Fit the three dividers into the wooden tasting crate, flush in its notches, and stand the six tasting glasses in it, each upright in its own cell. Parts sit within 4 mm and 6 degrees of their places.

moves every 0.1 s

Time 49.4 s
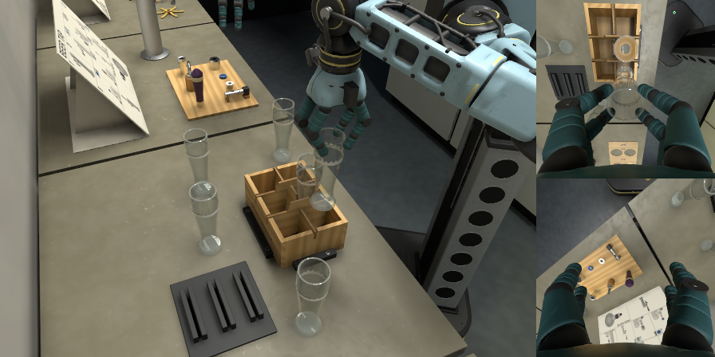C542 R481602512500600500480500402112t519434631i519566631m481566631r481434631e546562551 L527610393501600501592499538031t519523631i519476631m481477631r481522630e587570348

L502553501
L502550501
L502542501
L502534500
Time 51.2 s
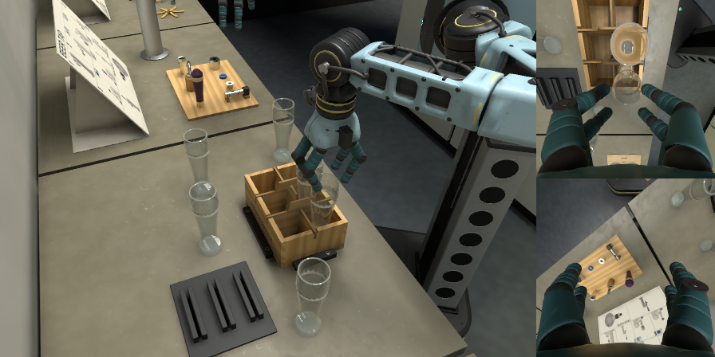C542 R481602512500600500480500402112t519434631i519566631m481566631r481434631e546562551 L526624390500600501592500538043t519530631i519470631m481471631r481528631e590569348

L492488446r500509500
L490494438t499504500
L490496435
L490496435
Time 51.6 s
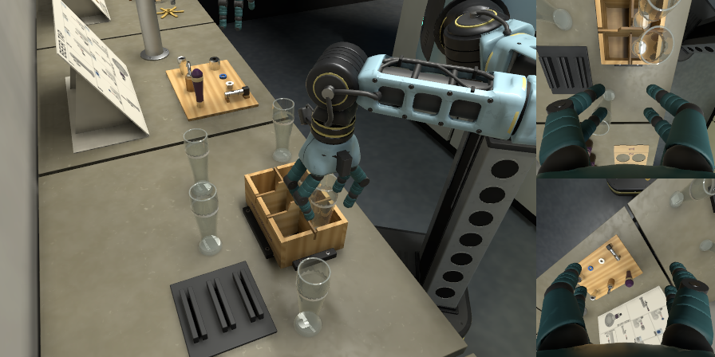C542 R481601512500600500480500402112t519434631i519566631m481566631r481434631e546562551 L523622370500600502592499538054t519535631i519465631m481465631r481535631e596567349

L490496435e501501500
L490498437e497503499
L492506447e494503499
L495515461498500500500e495502499
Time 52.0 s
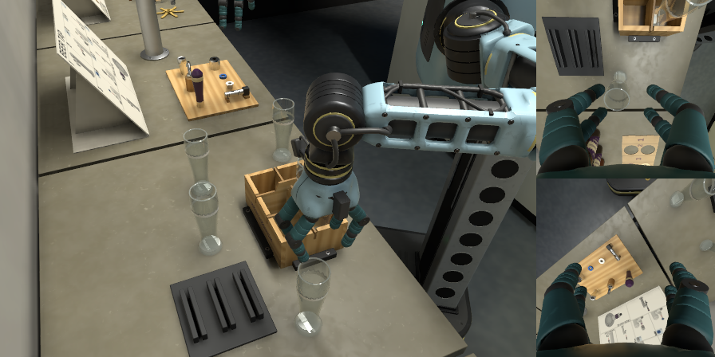C542 R481602512500600500480500402112t519434631i519566631m481566631r481434631e546562551 L520623351501600502592499538054t518535631i519465631m481465631r481535631e596567349

L497514477e495502499
L499509489
hold
hold
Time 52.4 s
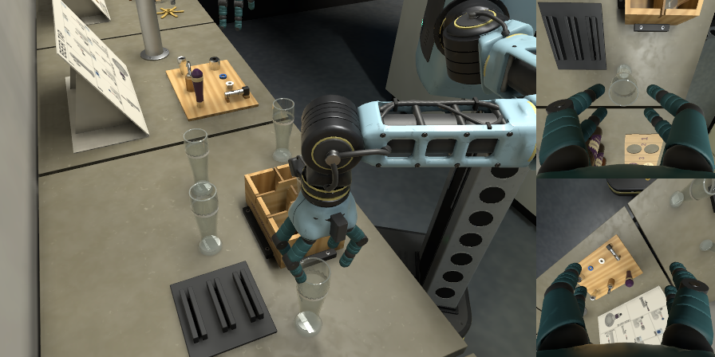C542 R481601512500600500480500402112t519434631i519566631m481566631r481434631e546562551 L519626346501600501592499538054t518535631i519465631m481465631r481535631e595567349

hold
L500512500
L499523498t500495500i500505500m500505500r500495500
L499527498
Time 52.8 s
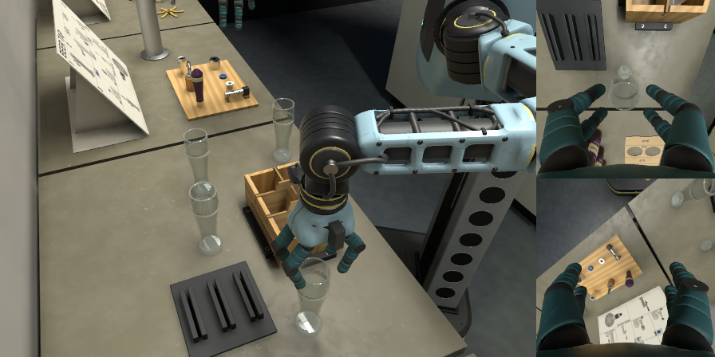C542 R481601512500600500480500402112t519434631i519566631m481566631r481434631e546562551 L518630346501600501592499538050t518533631i519467631m481467631r481533631e595568349

L500521499t500495500i500505500m500505500
L501512501t500495500i500505500m500505500r500495500
Li500505500m500505500
Lt500496500i500505500m500505500r500496500
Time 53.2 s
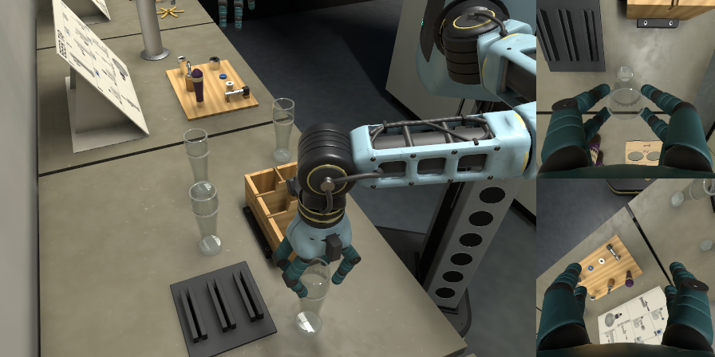C542 R481601512500600500480500402112t519434631i519566631m481566631r481434631e546562551 L518635346501600500592499538039t518527631i519473631m481473631r481528631e594568349

Lt500496500i500505500m500505500r500496500
Lt500496500i500505500m500505500r500496500
L501499500t500501500i500499500m500504500r500496500
Li500499500m500499500r500496500
Lt500499500i500502499m500501500r500499500
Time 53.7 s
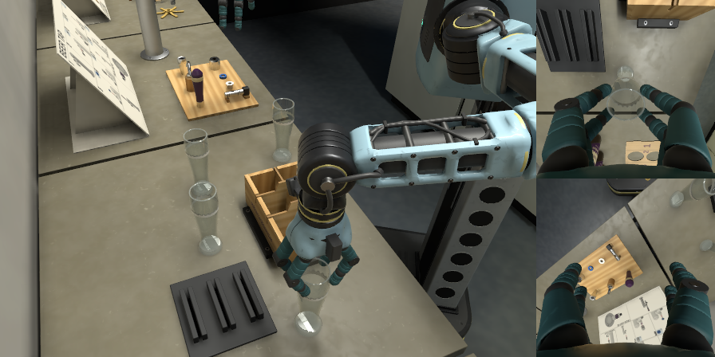C542 R481601512500600500480500402112t519434631i519566631m481566631r481434631e546562551 L518635346501600500592499538037t518527631i519474631m481475631r481524631e594568349

Lt500494499i500510498m500508498r500493499
Lt500491498i500515496m500514496r500488497
L501493501t500491498r500488496
L501481501r500488496
L501467501
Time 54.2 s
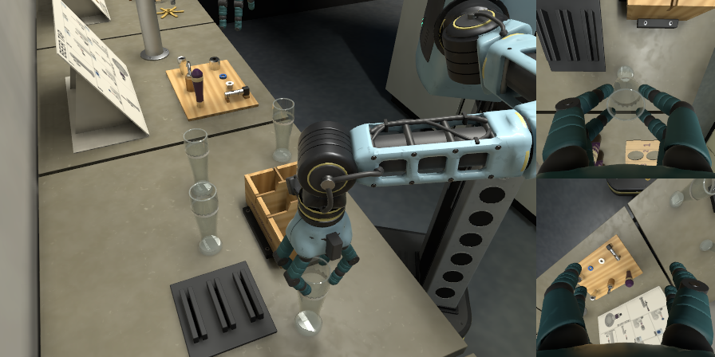C542 R481602512500600500480500402112t519434631i519566631m481566631r481434631e546562551 L518633346501600500592499538032t519524631i519476631m481478631r481523631e594568349

L502456501i500514496m500512496r500488496
L502458501t500491498i500515496m500514496r500487496
L502472501t500490497i500516495m500515495r500485495
L501486501t500489496i500518494m500517494r500483494
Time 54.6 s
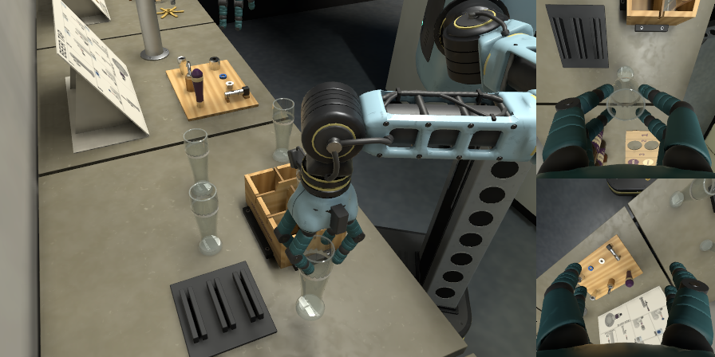C542 R481601512500600500480500402112t519434631i519566631m481566631r481434631e546562551 L518621346500600500592500538032t519524631i519476631m481478631r481523631e595567349

Lt500489497
hold
hold
L500491515
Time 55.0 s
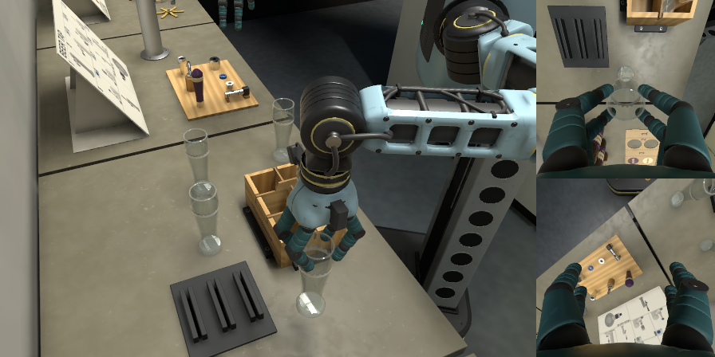C542 R481602512500600500480500402112t519434631i519566631m481566631r481434631e546562551 L518620346501600501592499538031t519524630i519476631m481478631r481522630e595567349

L497483530
L495476545e487505498
L494472553e483508497
L493470558
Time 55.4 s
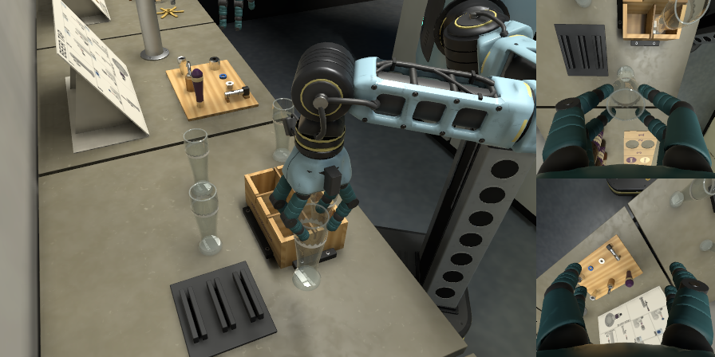C542 R481601512500600500480500402112t519434631i519566631m481566631r481434631e546562551 L516614357500600500592500538031t519524630i519476631m481478631r481522630e592568349

L493469559
L493468559501500500500
L493470557
L495478551
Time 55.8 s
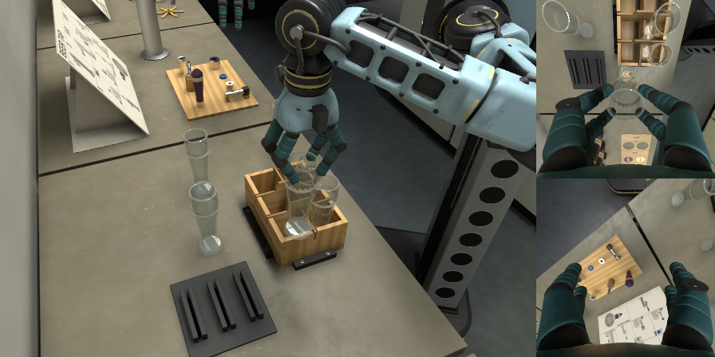C542 R481602512500600500480500402112t519434631i519566631m481566631r481434631e546562551 L513604376500600500592500538031t519524630i519476631m481478631r481522630e581570348

L496491542
L498512528
L500531515
L501546506
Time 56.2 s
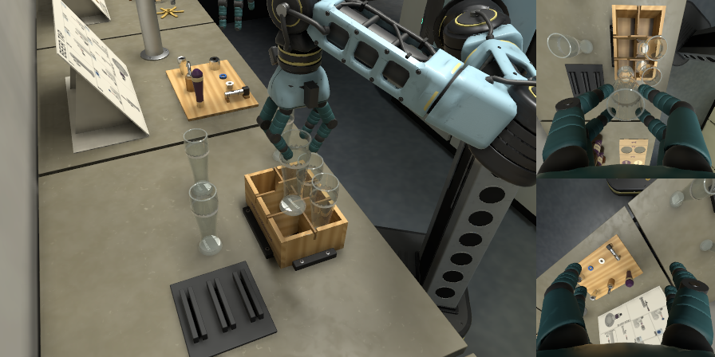C542 R481602512500600500480500402112t519434631i519566631m481566631r481434631e546562551 L512605387501600500592499538031t519524630i519476631m481478631r481522630e575572349

L502553501
L502553500
L502550500
L502542501
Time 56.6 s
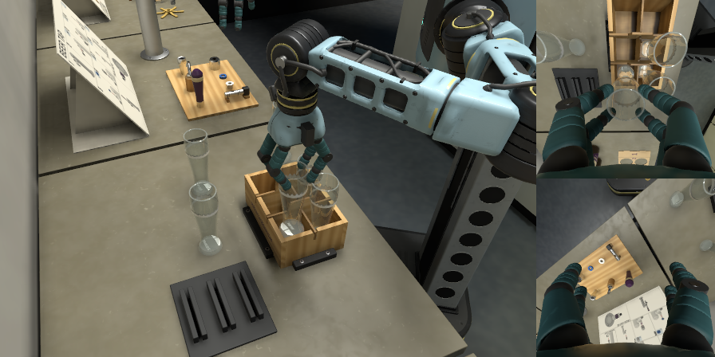C542 R481601512500600500480500402112t519434631i519566631m481566631r481434631e546562551 L512623387501600501592499538031t519524630i519476631m481478631r481522630e578571349

L502534500
L502524500
L502516500
L502509501500500501500
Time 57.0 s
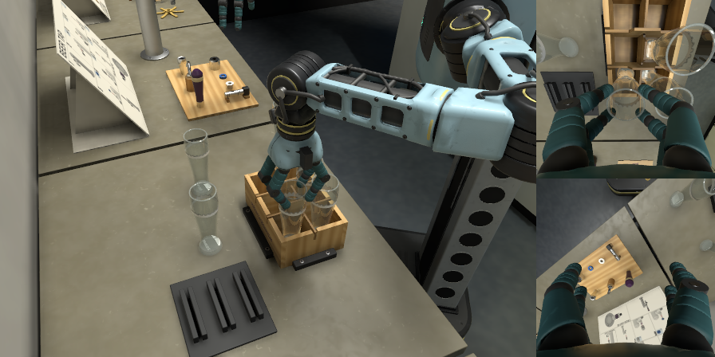C542 R481601512500600500480500402112t519434631i519566631m481566631r481434631e546562551 L512632387501600501592499538031t519524630i519476631m481478631r481522630e578571349

hold
hold
hold
hold
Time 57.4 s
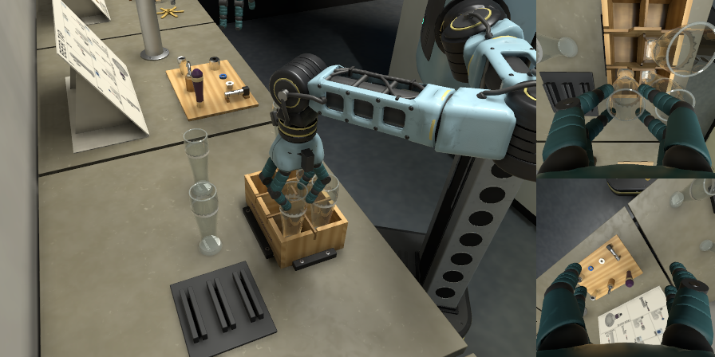C542 R481601512500600500480500402112t519434631i519566631m481566631r481434631e546562551 L512633387500600501592500538031t519524630i519477631m481478630r481522630e578571349

Lt500495499i500509498m500508498r500492498
L500500500t500499500i500499500m500499500r500499500
Lt500502500i500498500m500498500r500502500
L501496500t500503500i500497500m500497500r500503500
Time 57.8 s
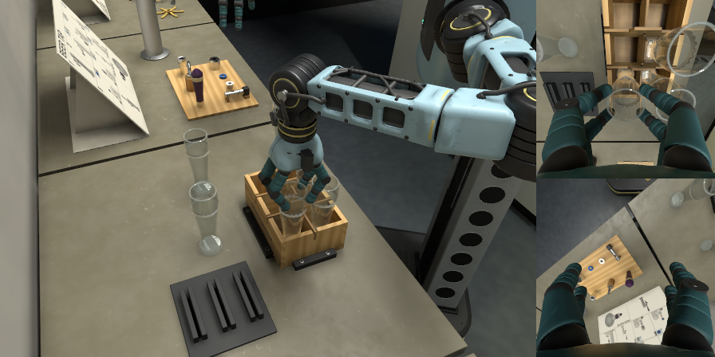C542 R481602512500600500480500402112t519434631i519566631m481566631r481434631e546562551 L512633387500600501592500538035t519526631i519474631m481476631r481524631e578571349

L501480501r500502500
L498464501t500501500i500499500m500499500
L480465503t500508500i500492500m500491500r500508500
L458476504m500490500r500509500
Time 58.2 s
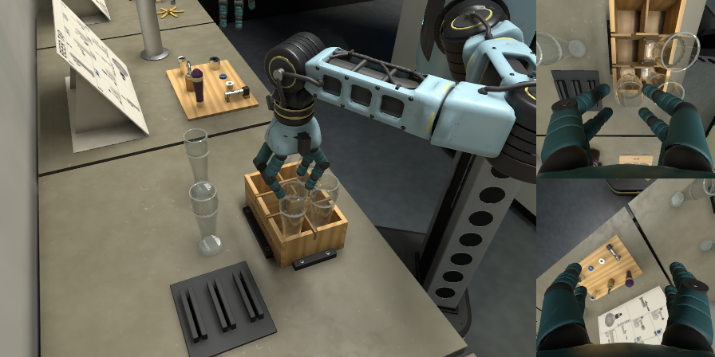C542 R482601512500600500480500402112t519434631i519566631m481566631r481434631e546562551 L509624387500600501592500538045t519531631i519470631m481471631r481529631e577571349

L440488505i500493500
L432494506
L430496506
L433497507e438521534
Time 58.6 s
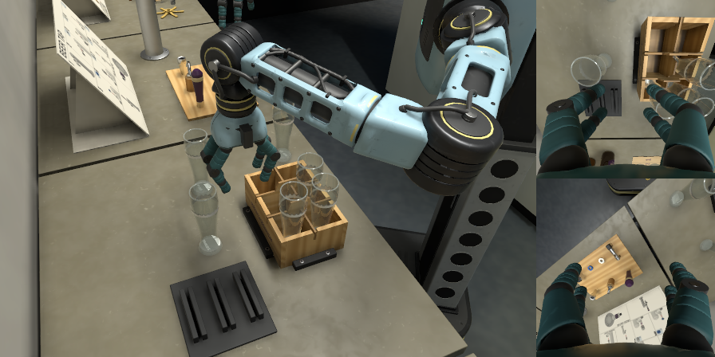C542 R481602512500600500480500402112t519434631i519566631m481566631r481434631e546562551 L487622388501600502592498538053t519535631i519465631m481465631r481534631e557581354

L444506506e451513531
L457514505e464510526
L474514503
hold
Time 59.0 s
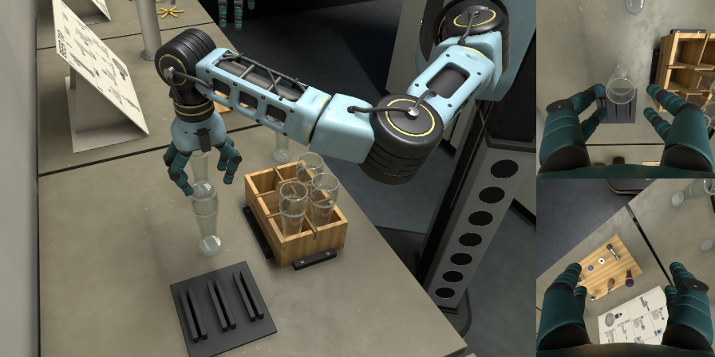C542 R481602512500600500480500402112t519434631i519566631m481566631r481434631e546562551 L473625389501600501592498538054t519535631i519465631m481465631r481534631e544585363

hold
L500501500499500501500
L501500501
hold
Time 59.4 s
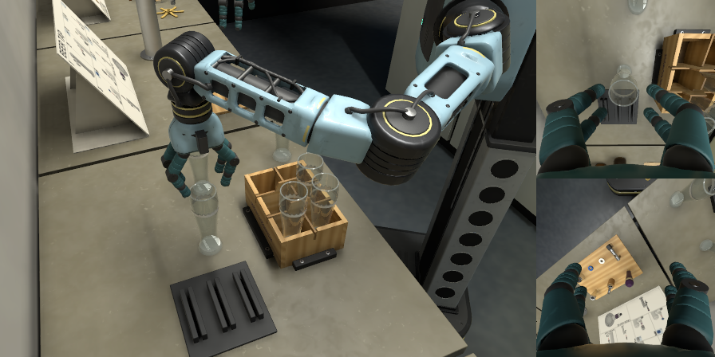C542 R481601512500600500480500402112t519434631i519566631m481566631r481434631e546562551 L472626389500600501592499538054t519535631i519465631m481465631r481534631e543585363

L501506501
L499518500
L499525499t500495500i500505500m500505500r500495500
L499524500
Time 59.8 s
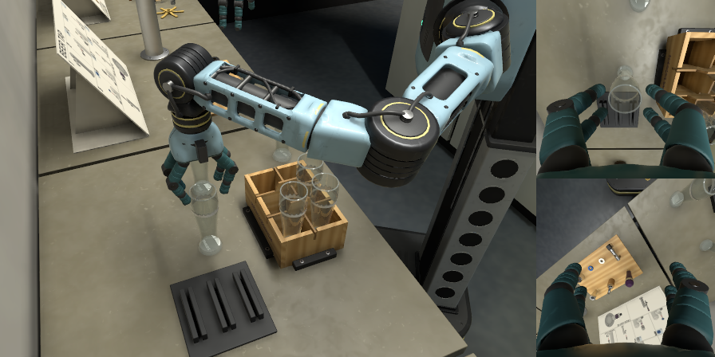C542 R481601512500600500480500402112t519434631i519566631m481566631r481434631e546562551 L472631389501600501592499538049t519532631i519467631m481467631r481533631e543586363

L501517500t500495500i500505500
L501509501t500496500i500505500m500505500r500496500
Lt500496500i500505500r500496500
Lt500496500i500505500m500504500r500496500
